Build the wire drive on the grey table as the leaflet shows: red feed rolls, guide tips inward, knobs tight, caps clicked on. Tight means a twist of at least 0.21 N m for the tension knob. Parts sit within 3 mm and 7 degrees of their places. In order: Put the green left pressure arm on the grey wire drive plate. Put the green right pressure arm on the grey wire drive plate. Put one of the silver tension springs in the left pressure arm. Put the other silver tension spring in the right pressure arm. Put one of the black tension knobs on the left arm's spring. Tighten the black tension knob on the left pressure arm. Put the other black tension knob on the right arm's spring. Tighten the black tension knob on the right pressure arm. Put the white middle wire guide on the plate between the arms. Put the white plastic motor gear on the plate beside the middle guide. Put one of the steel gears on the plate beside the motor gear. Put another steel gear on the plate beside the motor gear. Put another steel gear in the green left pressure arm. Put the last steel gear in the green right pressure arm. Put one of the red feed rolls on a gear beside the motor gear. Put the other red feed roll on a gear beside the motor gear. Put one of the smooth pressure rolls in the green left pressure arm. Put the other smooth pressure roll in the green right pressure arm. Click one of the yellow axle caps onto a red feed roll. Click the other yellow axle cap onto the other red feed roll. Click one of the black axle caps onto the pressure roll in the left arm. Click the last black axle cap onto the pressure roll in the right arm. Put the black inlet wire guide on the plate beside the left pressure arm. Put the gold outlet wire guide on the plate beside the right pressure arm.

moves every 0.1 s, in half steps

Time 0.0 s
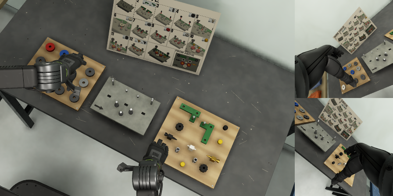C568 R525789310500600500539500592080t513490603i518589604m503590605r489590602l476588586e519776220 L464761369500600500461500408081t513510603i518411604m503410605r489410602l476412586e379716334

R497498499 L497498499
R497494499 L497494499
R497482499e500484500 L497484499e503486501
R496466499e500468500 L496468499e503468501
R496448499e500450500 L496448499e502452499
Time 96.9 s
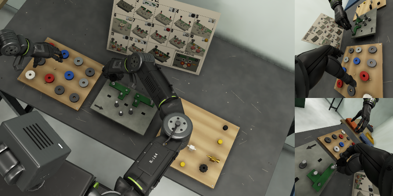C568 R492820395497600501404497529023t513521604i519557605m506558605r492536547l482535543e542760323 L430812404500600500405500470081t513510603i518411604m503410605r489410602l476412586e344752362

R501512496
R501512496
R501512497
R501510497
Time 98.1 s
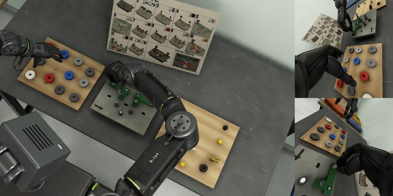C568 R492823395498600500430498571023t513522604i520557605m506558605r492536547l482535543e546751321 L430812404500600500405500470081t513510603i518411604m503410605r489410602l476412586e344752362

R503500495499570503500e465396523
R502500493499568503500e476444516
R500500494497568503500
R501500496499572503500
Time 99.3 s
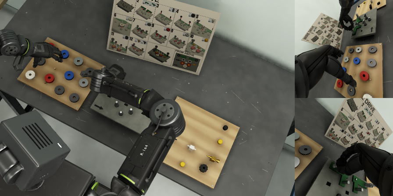C568 R492823394497600501553500585027t512520605i520560605m506560605r492536547l482535543e535749329 L429812404500600500405500470081t513510603i518411604m503410605r489410602l476412586e344752362

Rt500499500i500502500m500502500
Rt500497500i500503500m500503500
Rt500494500i500505500m500504500r500500502l500499502
Ri500503500m500502500r500498505l500499504
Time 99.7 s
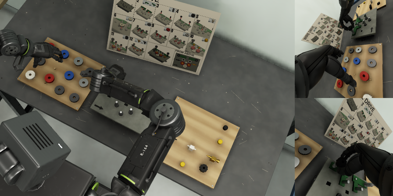C568 R492823394498600501553500585035t512516605i520564605m506564605r492536548l482534544e535749329 L430812404500600500405500470081t513510603i518411604m503410605r489410602l476412586e344752362

Rr500499503
Rr500499505
R497500490m499500500r500499504l500500501
R490502482499500496500l500500501
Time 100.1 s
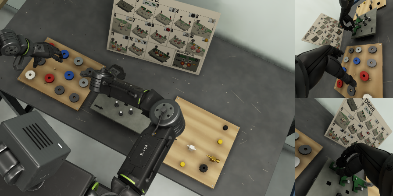C568 R491823394498600501553500585037t512514605i520565605m506564605r492534554l482534547e535749329 L429812404500600500405500470081t513510603i518411604m503410605r489410602l476412586e344752362

R497504471498492494500l500500501
R514502464499480496500r500500501l500500501
R527502458497468499500i499498500l500500501
R528500456498462501500i498494500m501498500l501499502e552484467
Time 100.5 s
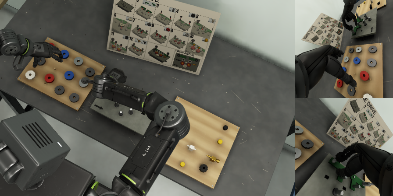C568 R493823389500600500543500590042t513514605i521573605m505565605r492534555l481534549e538748327 L429812404500600500405500469081t513510603i518411604m503410605r489410602l476412586e344752362

R518500457498460501500i498490500e544484467
R501500464500460500500i499487500e532486475
R483500474500460500500i499487499e517490486
R467500483500458500500i500489499
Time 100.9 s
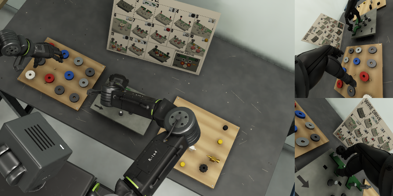C568 R495824384500600501525499597037t513514605i518563605m506564605r492534556l482533550e544746322 L430812404500600500405500470081t513510603i518411604m503410605r489410602l476412586e344753361

R460500494498458501500i501495499
R459502503498458501500i502501500
R461502510499456503500i502503501m501503501
R464504520499456503500i501505501m502509502
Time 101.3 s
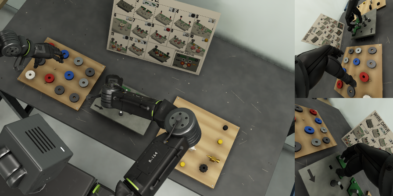C568 R489823383500600500500500600029t513514605i520560605m504552602r492534556l482533550e544745322 L430812403500600500405500470081t513510603i518411604m503410605r489410602l476412586e344753362

R482504529498456501500i500505501m502515504e490484507
R503506535497458499500m502519504
R528504535498458501500i500502500m502520503
R544502528500460500500m501512501
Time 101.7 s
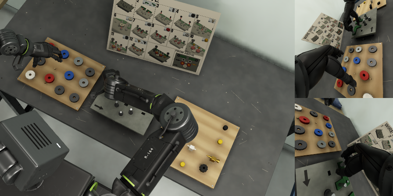C568 R487824388500600499479501598039t513514605i520564606m507568606r492534556l482533550e543742324 L429812404500600500405500469081t513510603i518411604m503410605r489410602l476412586e344752362

R555496522501460502500m500507500e510482491
R560496517501460502500m499501500e513486488
R558496511503460501500m499496500e517498486
R556498505502462499500i497493500m499494500e522508483
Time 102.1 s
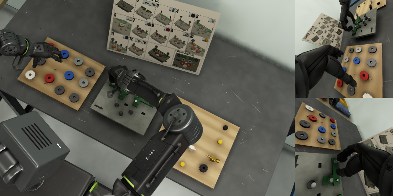C568 R495824392500600499456501590047t513514605i523574606m507573606r492534556l482533550e545739322 L429812404500600500405500469081t513510603i518411604m503410605r489410602l476412586e344753362

R546498494503462501500i496488499m499492499e530524476
R531498480503460501500i497484499
R511496469503460501500i499483499
R494498462500460500500i500486499m500498500
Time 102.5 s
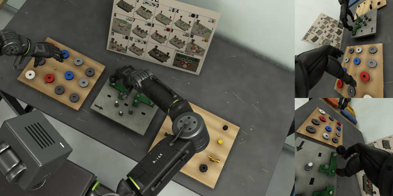C568 R502824390500600500436500577036t513514605i517560605m506566605r492534556l482533550e550744317 L430812404500600500405500470081t513510603i518411604m503410605r489410602l476412586e344753362

R477498461500458500500i502492499
R468500466500458500500i502499500
R463500476501458502500i502505501m501502500
R457502484498456501500i501507501m503508501
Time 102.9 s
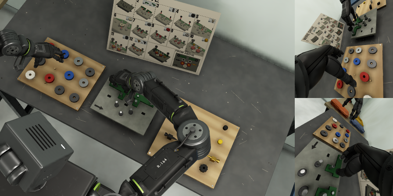C568 R499824385500600500421500561029t513514605i520559605m504552602r492534556l482533550e553749314 L430812403500600500405500470081t513510603i518411604m503410605r489410602l476412586e344753361

R463504503500456500500i501507501m503515503
R472504524499456498500m503518504
R486504542500458500500m501518503
R499502551498460501500m500510501
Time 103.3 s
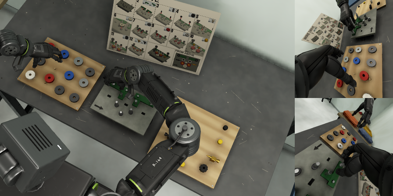C568 R494824389500600500408500540040t513514605i520564605m508570606r492534556l482533550e548757318 L429812404500600500405500469081t513510603i518411604m503410605r489410602l476412586e344753362

R507500542500468500500m499507501e449526539
R506498525m498500500e466510525
R502496508502492499500i499499500m498495500
R503498501m499492500
